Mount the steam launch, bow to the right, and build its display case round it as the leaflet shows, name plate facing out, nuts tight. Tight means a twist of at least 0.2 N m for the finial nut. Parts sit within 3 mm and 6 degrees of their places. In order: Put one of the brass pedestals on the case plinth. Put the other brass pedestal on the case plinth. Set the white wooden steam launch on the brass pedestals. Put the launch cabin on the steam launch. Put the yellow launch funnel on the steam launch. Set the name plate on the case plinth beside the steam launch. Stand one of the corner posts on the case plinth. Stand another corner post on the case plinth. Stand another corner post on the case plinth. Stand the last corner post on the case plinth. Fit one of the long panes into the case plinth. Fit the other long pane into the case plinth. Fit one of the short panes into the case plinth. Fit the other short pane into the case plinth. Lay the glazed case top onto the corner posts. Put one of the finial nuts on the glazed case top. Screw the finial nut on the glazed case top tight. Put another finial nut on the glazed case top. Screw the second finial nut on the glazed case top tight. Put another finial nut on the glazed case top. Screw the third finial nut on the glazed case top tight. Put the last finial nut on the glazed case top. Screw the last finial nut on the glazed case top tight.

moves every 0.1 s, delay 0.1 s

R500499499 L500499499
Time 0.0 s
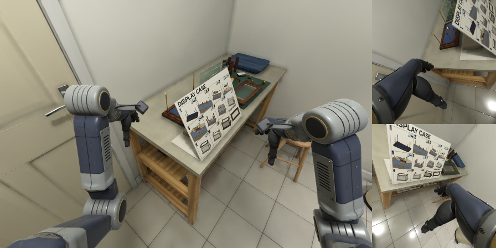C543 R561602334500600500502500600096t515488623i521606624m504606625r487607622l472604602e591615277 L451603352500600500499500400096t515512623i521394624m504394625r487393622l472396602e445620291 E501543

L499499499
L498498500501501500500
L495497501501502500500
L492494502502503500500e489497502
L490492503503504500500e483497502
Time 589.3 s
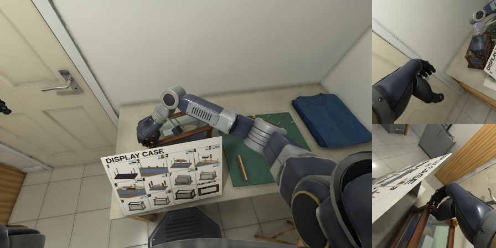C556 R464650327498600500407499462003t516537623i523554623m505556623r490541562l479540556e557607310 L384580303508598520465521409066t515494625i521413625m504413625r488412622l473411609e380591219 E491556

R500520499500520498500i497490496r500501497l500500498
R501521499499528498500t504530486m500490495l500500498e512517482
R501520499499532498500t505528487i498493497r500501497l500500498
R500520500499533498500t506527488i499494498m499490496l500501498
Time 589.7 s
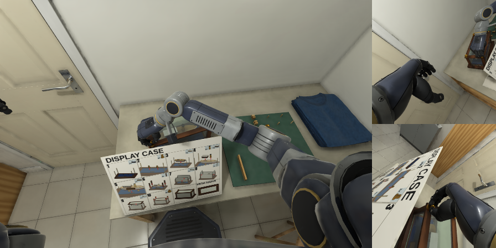C556 R463650328498600501400498491003t512536623i523552622m506556623r490541559l479540553e561611306 L384580303508598520465521409066t515494625i521413625m504413625r488412622l473411609e380591219 E491556

R500520500499533498500t507528488i499494498m499488496r500501498
R500519500498533498500t509530486i498494497m499488495l500501499
R500519501498533498500i498495498r500501499
R500519501498533498500
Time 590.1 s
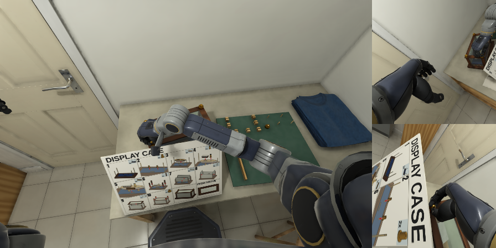C556 R463651327498600502406498534001t507537622i522549621m506557622r490542556l478541551e561618298 L384580303508598520465521409066t515494625i521413625m504413625r488412622l473411609e380590219 E491556

R501518501498534498500t514530487m499487496
R502518502498534499500e483508489
R502517501497533499500
R503517501497531499500
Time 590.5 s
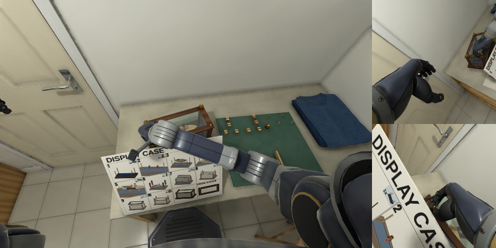C556 R463651328499600502438497579000t500540620i521544619m506557620r490543556l478542551e554623292 L385580303508598520465521409066t515494625i521413625m504413625r488412622l473411609e381590219 E491556

R503516500498520499500t518525490m499488498
Rt518523491i501503502m499489499
hold
Rt519520493i501505503m500490500
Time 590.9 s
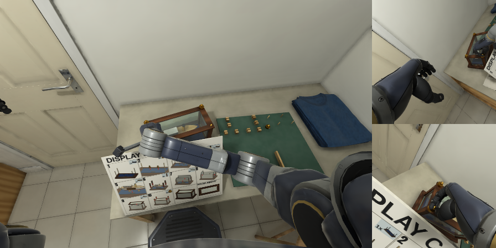C556 R463651328500600503464497593000t498544619i520541618m505556619r490543556l478542551e548623292 L385580303508598520465521409066t515494625i521413625m504413625r488412622l473411609e381590219 E491556

R503515498t514515496i501504502m500493500
R503510498t505505499i500501501m500497500
R503504498497499499500t500499500i500501500m500501500
R503498499498495500500t500497500i500502500m500501500
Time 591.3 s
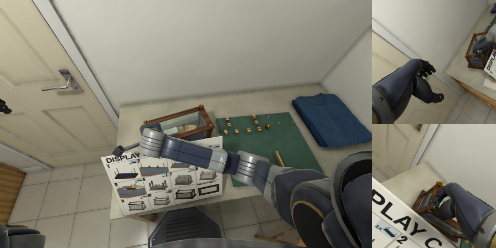C556 R463651327500600502464498593000t499544619i521541618m505555620r490543556l478542551e548623292 L385580303508598520465521409066t515494625i521413625m504413625r488412622l473411609e381590219 E491556

R503493499499492500500t501496500i500503500m500502500
R504492499t501495500i501505501m500503500
Rt508487503i502516505m500510502r500498503l500499501
R502499500500500501500t511488504i503523507m501510504r500498506l501498506
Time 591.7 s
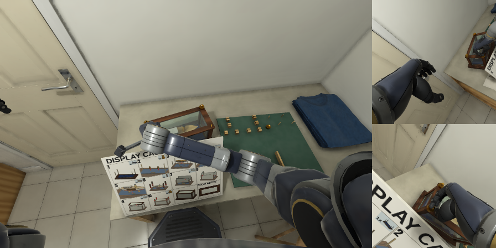C556 R464649326501600500456500590000t499540619i521544618m505559620r490543556l478542551e550622291 L385580302508598519465521409066t515494625i521413625m504413625r488412622l473411609e381590218 E491556

Rt512491504i503526507m501506504r500498506l500499504
Rt508496503i501513504m501500503r500500502l500499502
R501500499t505498501i500501501r500500502l501498503
Rr500500502
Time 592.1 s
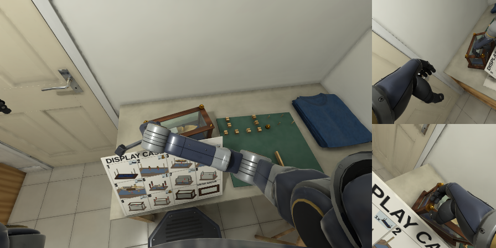C556 R463649327500600500456500590026t512528624i524570626m506568625r490540562l478540555e550622291 L385580302508598519465521409066t515494625i521413625m504413625r488412622l473411609e381590218 E491556

R501500497t502500500
R501500497r500500502l500500501
Rr500500502l500501501
hold
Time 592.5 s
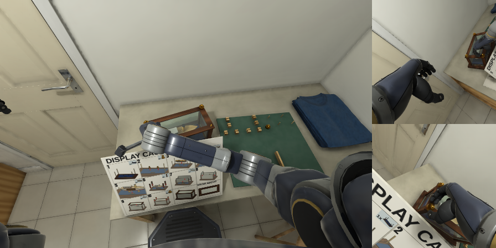C556 R463649326500600500456500590025t515527624i524567626m506566625r490540564l479538558e550623291 L385580302508598520465521409066t515494625i521413625m504413625r488412622l473411609e381590218 E491556

Rl500501501
hold
R502498499
R501495499500499500500
R500492502500497500500
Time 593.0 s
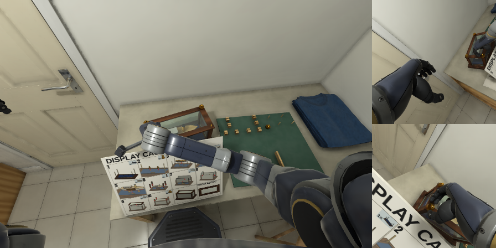C556 R464649326500600500456500590025t515527624i524567626m506566625r490540566l479539559e550623291 L385580302508598519465521409066t515494625i521413625m504413625r488412622l473411609e381590218 E491556

R499490505500494500500
R498490509501490500500
R497492512500486500500e505491514
R496494515500484500500e506489515
